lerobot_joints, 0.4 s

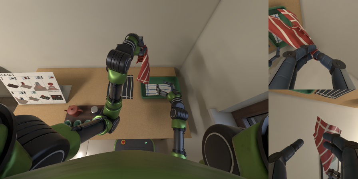R joints 9 -30 125 17 -12 -115, 492 -183 1021, 81 56 -17, -58 82 -3, 44, tips 0 -31 146, 12 30 146, -12 30 147. L joints -28 19 137 -8 -68 -161, 568 -34 1271, 64 -42 -64, 69 -4 72, 0, tips 0 3 144, 12 -2 145, -12 -4 148. Torso joints 667. Base. Camera 98 1 1655, 48 1 -87, 2 -100 0
{"right_j1.pos": 8.9, "right_j2.pos": -29.7, "right_j3.pos": 124.9, "right_j4.pos": 17.0, "right_j5.pos": -12.1, "right_j6.pos": -115.0, "right_grip.pos": 35, "right_thumb_x.pos": 0.0, "right_thumb_y.pos": -31.4, "right_thumb_z.pos": 145.8, "right_index_x.pos": 11.5, "right_index_y.pos": 29.6, "right_index_z.pos": 146.5, "right_middle_x.pos": -11.5, "right_middle_y.pos": 30.0, "right_middle_z.pos": 146.7, "left_j1.pos": -28.1, "left_j2.pos": 19.1, "left_j3.pos": 136.7, "left_j4.pos": -8.3, "left_j5.pos": -67.6, "left_j6.pos": -161.0, "left_grip.pos": 0, "left_thumb_x.pos": 0.0, "left_thumb_y.pos": 3.5, "left_thumb_z.pos": 144.4, "left_index_x.pos": 11.5, "left_index_y.pos": -1.7, "left_index_z.pos": 145.3, "left_middle_x.pos": -11.5, "left_middle_y.pos": -3.7, "left_middle_z.pos": 147.7, "t1.pos": 666.9, "forward.pos": 0.0, "left.pos": 0.0, "turn_left.pos": 0.0}

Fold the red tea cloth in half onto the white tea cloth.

{"right_j1.pos": 8.9, "right_j2.pos": -29.7, "right_j3.pos": 124.9, "right_j4.pos": 17.0, "right_j5.pos": -12.1, "right_j6.pos": -115.0, "right_grip.pos": 35, "right_thumb_x.pos": 0.0, "right_thumb_y.pos": -31.5, "right_thumb_z.pos": 145.7, "right_index_x.pos": 11.5, "right_index_y.pos": 29.8, "right_index_z.pos": 146.4, "right_middle_x.pos": -11.5, "right_middle_y.pos": 30.3, "right_middle_z.pos": 146.6, "left_j1.pos": -28.1, "left_j2.pos": 19.1, "left_j3.pos": 136.7, "left_j4.pos": -8.4, "left_j5.pos": -67.7, "left_j6.pos": -161.1, "left_grip.pos": 0, "left_thumb_x.pos": 0.0, "left_thumb_y.pos": -24.8, "left_thumb_z.pos": 124.8, "left_index_x.pos": 11.5, "left_index_y.pos": 19.7, "left_index_z.pos": 132.3, "left_middle_x.pos": -11.5, "left_middle_y.pos": 23.1, "left_middle_z.pos": 131.5, "t1.pos": 666.9, "forward.pos": -0.1, "left.pos": 0.2, "turn_left.pos": 0.0}
